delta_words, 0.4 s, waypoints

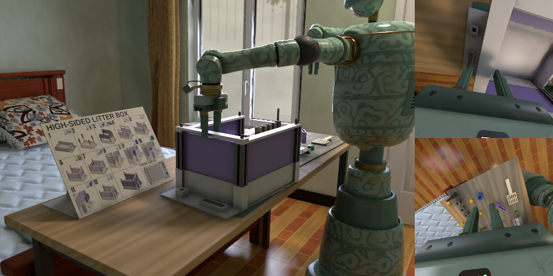R 576 131 2082, 0 100 0, 64 0 -77, 24. L 12 261 1158, 0 100 0, 66 0 75, 46. Base. Camera 1265, 0 23 97, 100 0 0

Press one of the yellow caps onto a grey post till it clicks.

R right 0 L right 2 up 42 away 3 B500500500
